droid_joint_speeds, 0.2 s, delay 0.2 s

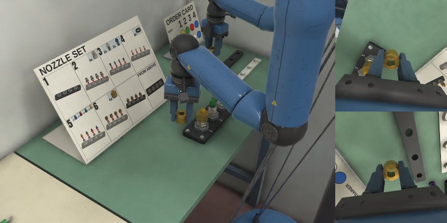R joints 14 13 80 0 -93 -93, 503 -321 57, 0 0 -100, -98 19 -1, 33. L joints -16 -11 116 0 -104 -51, 352 141 102, 0 0 -100, 92 39 1, 33. Torso joints 831. Base. Camera -109 891 812, 44 -65 -62, -82 -57 1

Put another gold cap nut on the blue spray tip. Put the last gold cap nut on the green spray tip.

[-0.28, -0.41, 0.68, -0.01, -0.24, -0.41, 0.75, -0.65, 0.23, -0.05, 0.00, -0.18, 1.19, 0.74, 0.000, 0.000, 0.000, 0.00]
